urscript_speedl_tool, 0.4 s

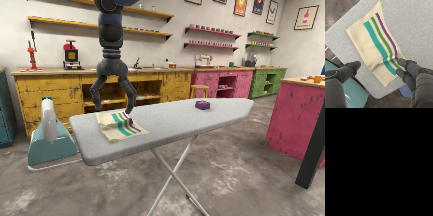R -175 205 616, -1 100 1, 100 1 -9, 96, tips 0 -60 176, 15 59 178, -15 59 178. Camera 1167, 2 31 95, 100 -5 0

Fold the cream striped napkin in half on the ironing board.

speedl(in_tool([0.016, 0.027, 0.007, 0.00, 0.00, 0.71]), a=5)
rq_move(93)
set_thumb([0.000, 0.000, 0.000])
set_index([0.000, 0.000, 0.000])
set_middle([0.000, 0.000, 0.000])
